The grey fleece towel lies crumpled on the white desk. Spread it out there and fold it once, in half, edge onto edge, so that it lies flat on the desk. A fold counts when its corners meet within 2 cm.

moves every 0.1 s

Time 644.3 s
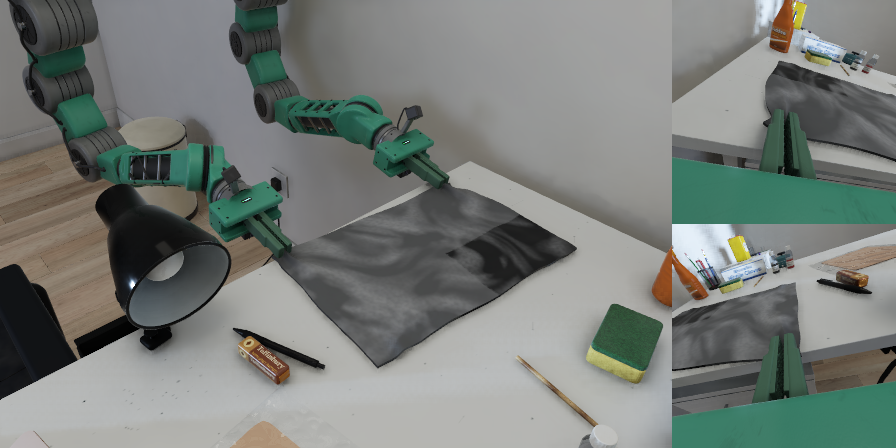C536 R484636414564520426424500435004e372648519 L553636465563519425424500435005e463648589

R492501506 L487501518
R492498507 L485498521e488497518
R493497506 L486497519501499501500
R495496504 L489496515
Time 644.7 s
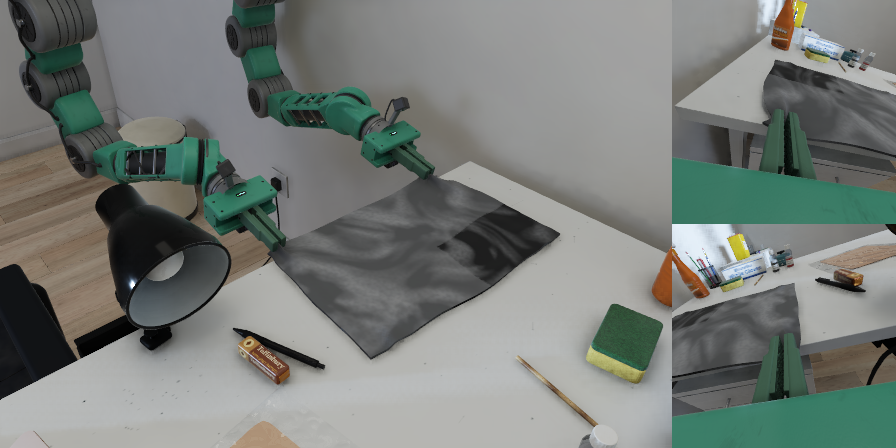C536 R481636417564521426424500435004e370647520 L547636472563520425424500435004e459647595

R497498501 L495498508
hold
L501499501
hold
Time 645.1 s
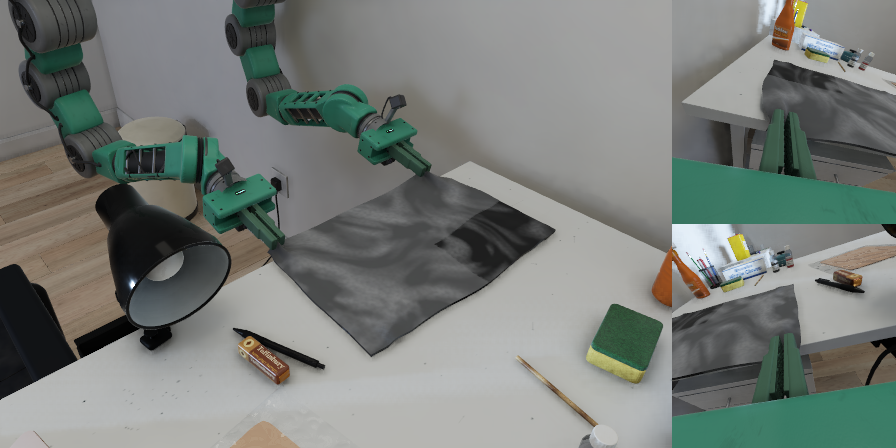C536 R481635417564521426424500435004e369647521 L546635473564520425424499435004e457647597

hold
R501489496502501503500 L504489498504500502500
R505477492505501505500 L508477493507500505500
R513465485509501508500 L515464485509500508500
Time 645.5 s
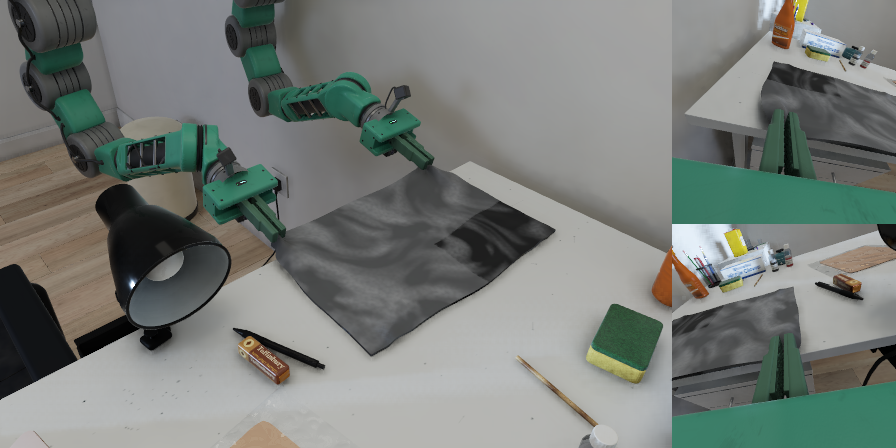C536 R482630416563527427424500435004e372646518 L548630471562527427424500435004e460646594

R518464479511500510500 L520465479511500510500
R523465474513500512500 L525465474513500511500
R526471471514500513500 L528471471514500511500
R527476470514500513500 L530476470515500512500
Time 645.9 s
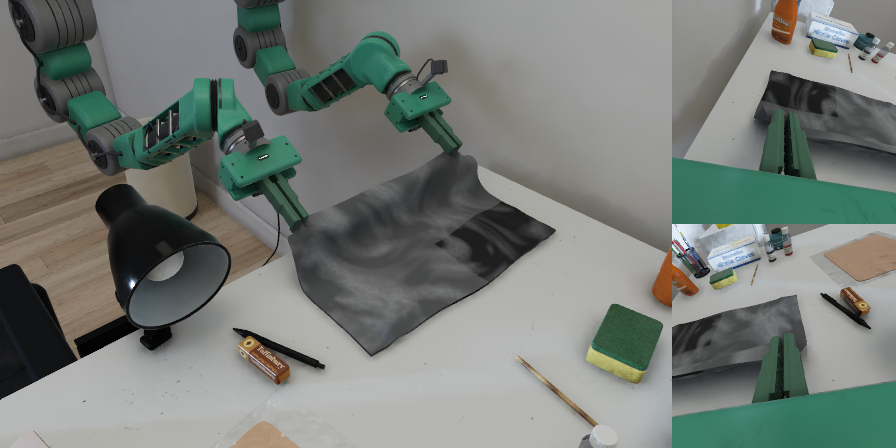C536 R491619407558546432424500435004e390635503 L556619462557545432424500435004e473635574

R526482470514500513500 L529482470515499512500
R523492473515500513500 L526491473515499512500
R521500477515500513500 L523501476514500512500
R519508479515500513500 L521508479514500512500
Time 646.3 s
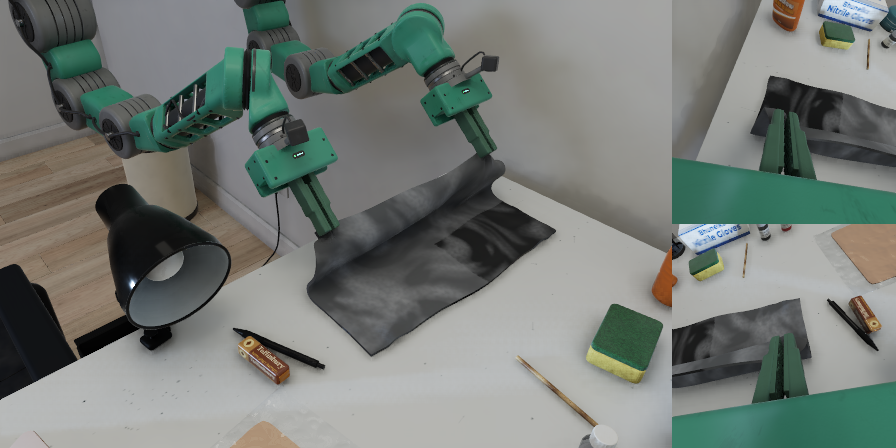C536 R501615396548567444424500435004e407616487 L566615450549566443424500435004e487616555

R518510480514500513500 L520511480514500512500
R516512481513500512500 L518512481512500511500
R515512482511500510500 L517512482510500509500
R513517484509500507500 L515517484508500507500
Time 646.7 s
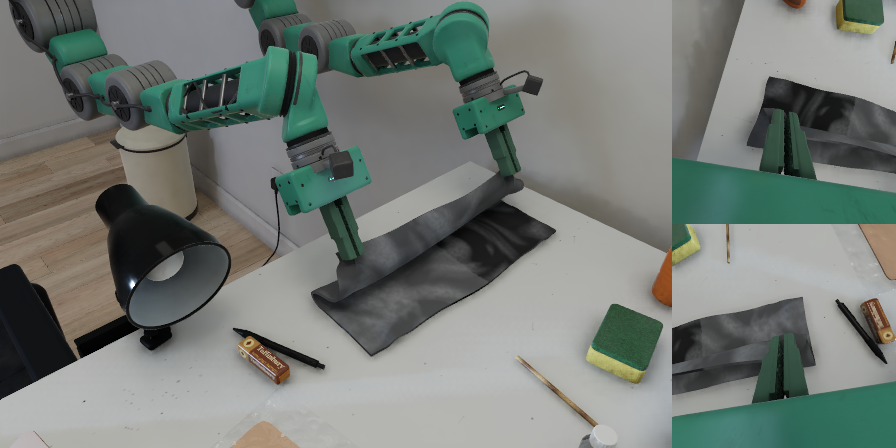C536 R508620389536583457424500435004e418596476 L574620442538581456424500435004e497597543

R513521485505500504500 L514520485505500504500
R511523487503500502500 L513523488503500502500
R509521490501500501500 L510521490
R506514493 L507514493
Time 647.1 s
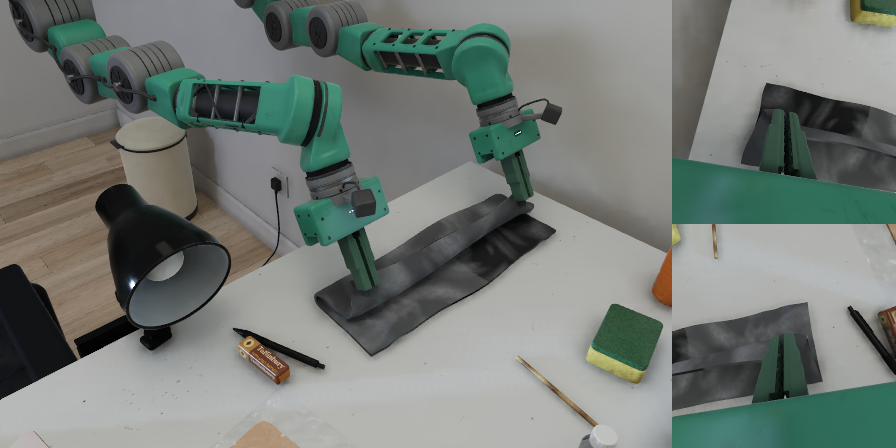C536 R513629383532587462424500435004e423586471 L579629436534585460424500435004e502586537

L504506497
L501501500
hold
hold
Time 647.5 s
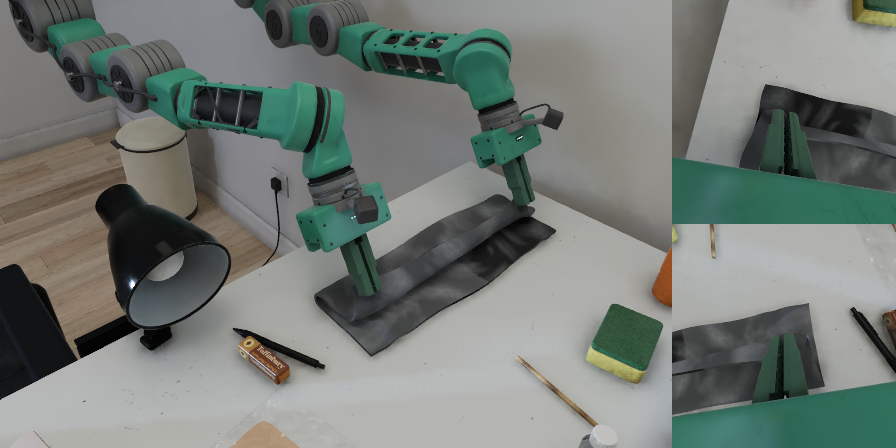C536 R513630383533586462424500435004e424586470 L580630436534585460424500435004e502585537

R500500499 L501500500
R500500499500500500536 L501500500500500500536
hold
hold
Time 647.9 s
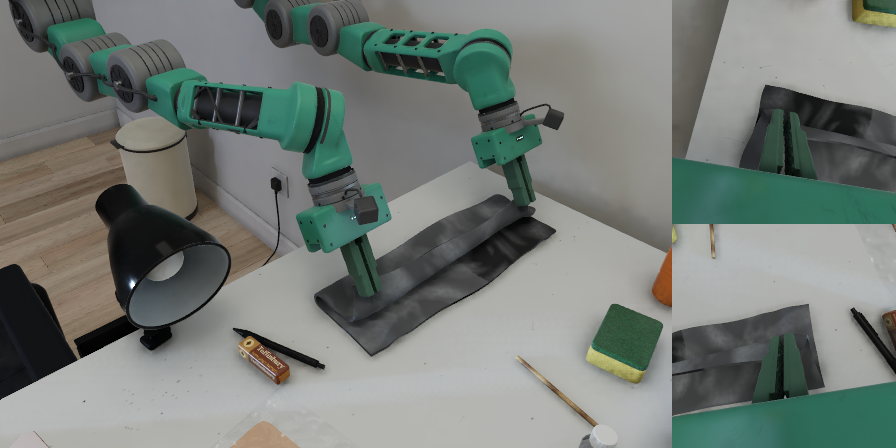C536 R513630382533586462424500435006e424586470 L580630435534585460424500435008e502585537

hold
hold
hold
hold
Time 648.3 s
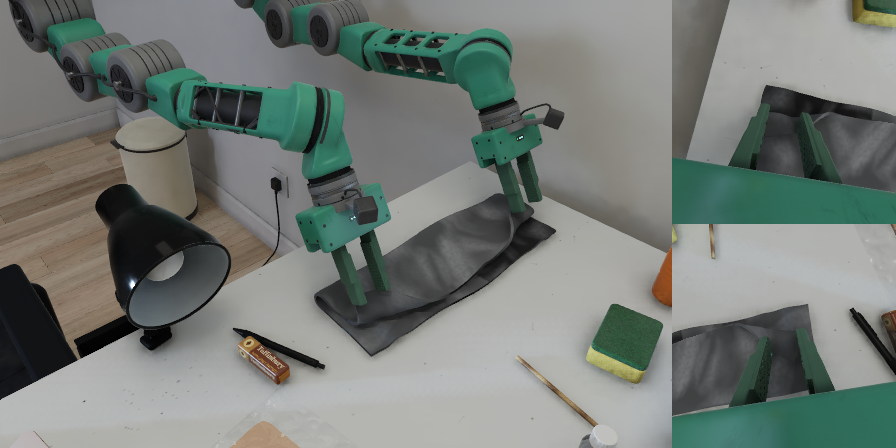C536 R513630382533586462424500435037e424586470 L580630436534585460424500435040e502585537

hold
R500498501 L499497501
R498488503 L497488503
R495477506 L495477506
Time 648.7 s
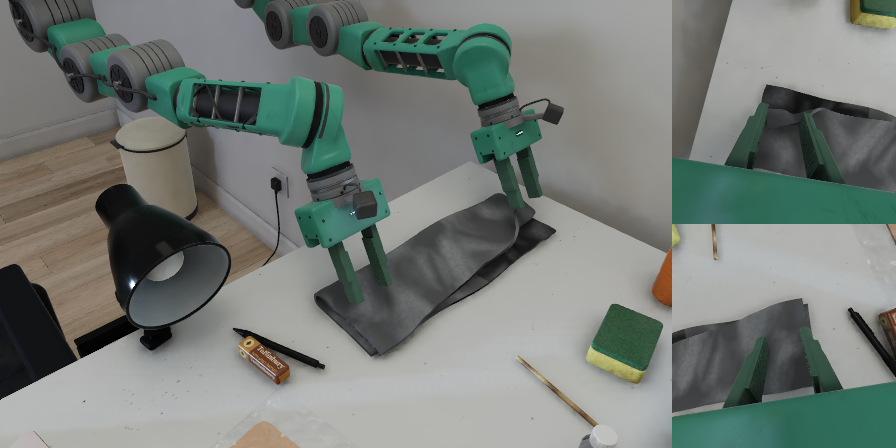C536 R513627383533586462424500435040e423586470 L579627436535585460424500435040e502586537

R492466510 L492467509
R489462513 L489462512
R485463517 L485463517
R483468520 L483468520
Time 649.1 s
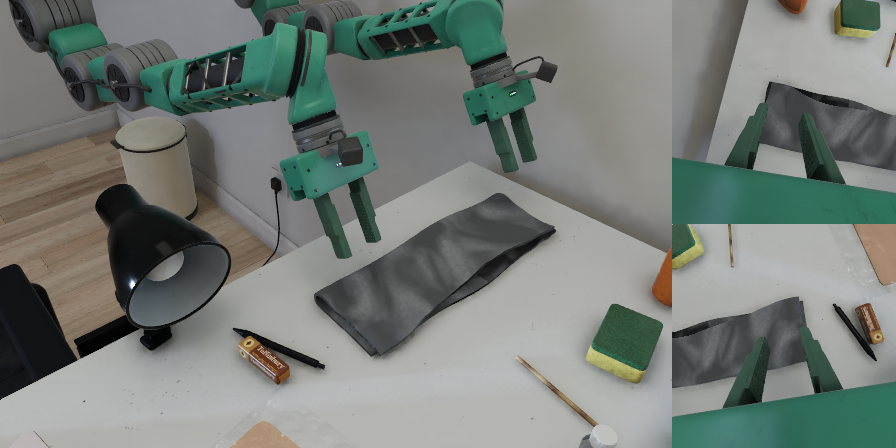C536 R509614387533586462424500435040e421586473 L575614441535585459424500435040e500587540

R482475521 L481476521
R484483519 L483483518
R490491511 L490491511
hold
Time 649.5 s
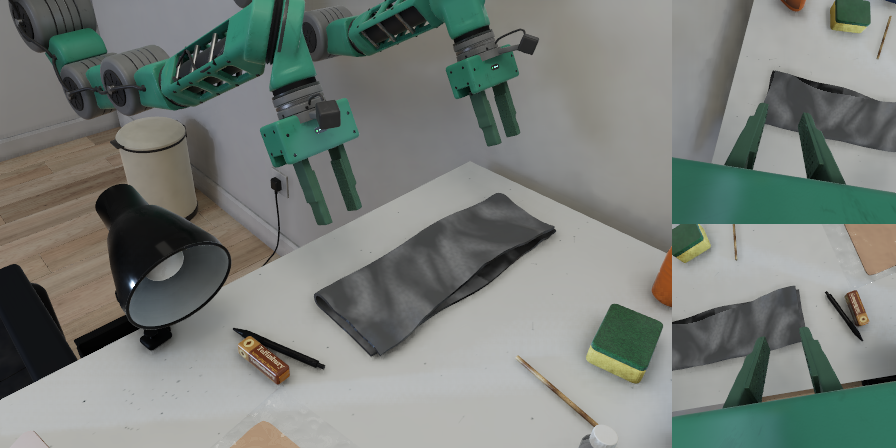C536 R503607395533586462424500435040e418590477 L569606448535585459424500435040e496591544

hold
hold
hold
hold
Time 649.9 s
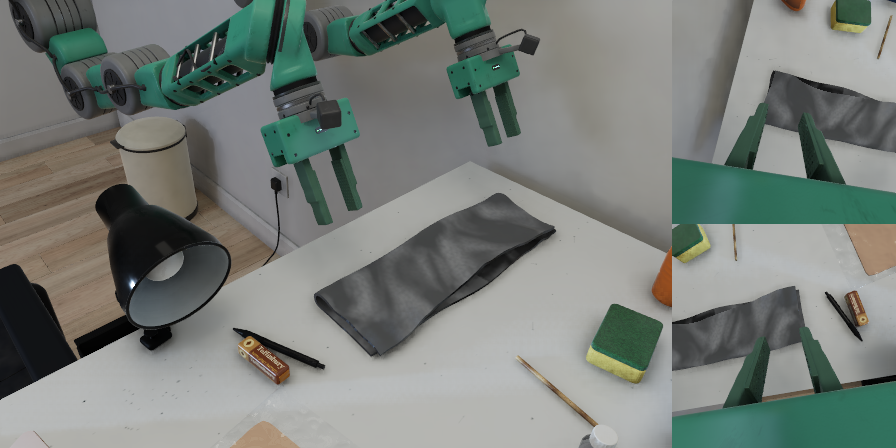C536 R503606395533586462424500435040e418590477 L569607448534585460424500435040e497590544

hold
R500499499
hold
hold
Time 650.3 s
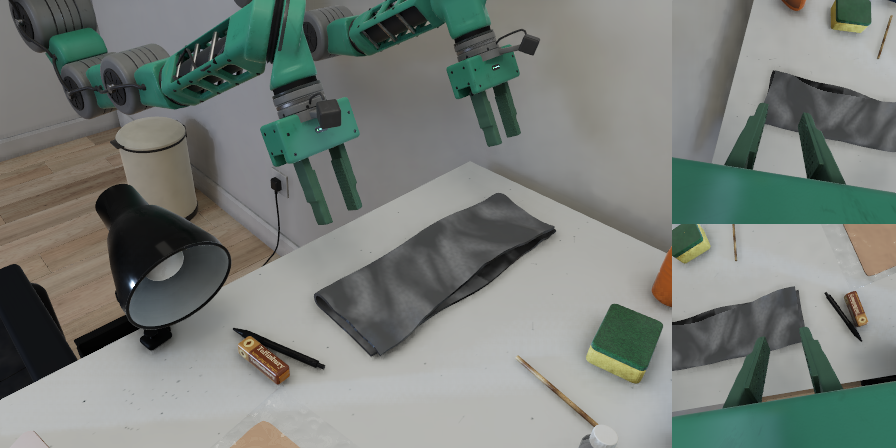C536 R503606394533586462424500435040e418589477 L569607448534585460424500435040e497590544

hold
hold
hold
hold
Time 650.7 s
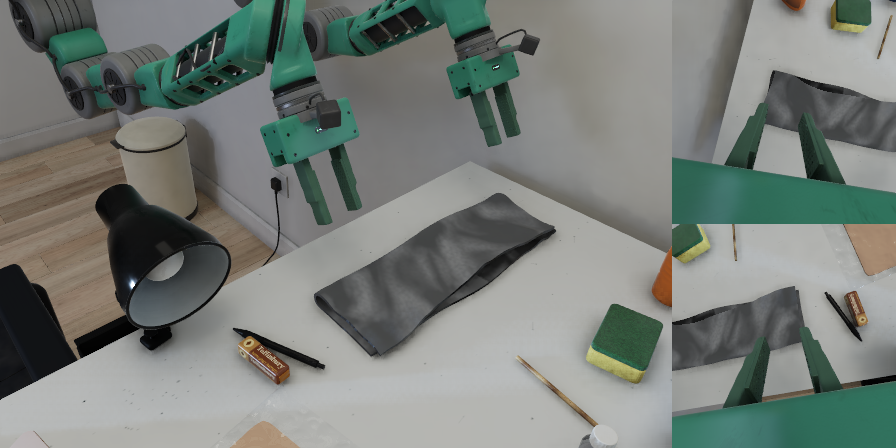C536 R503606394533586462424500435040e418589477 L569607448534585460424500435040e497590544

hold
hold
hold
hold
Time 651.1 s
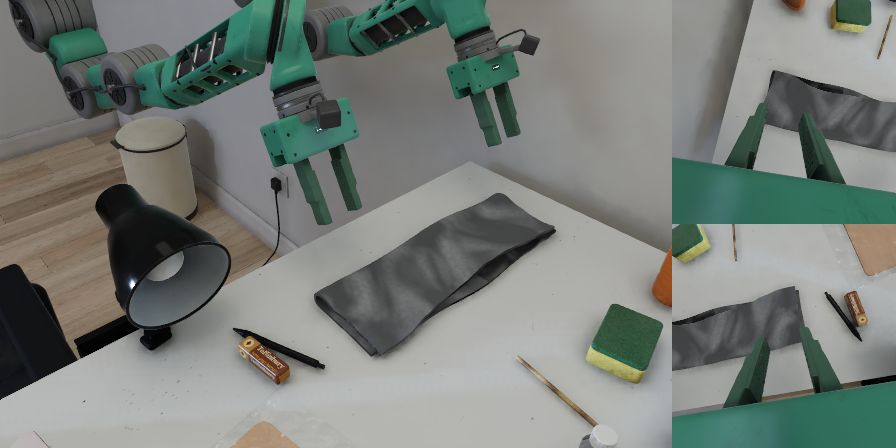C536 R503606394533586462424500435040e418589477 L569607448534585460424500435040e497590544

done
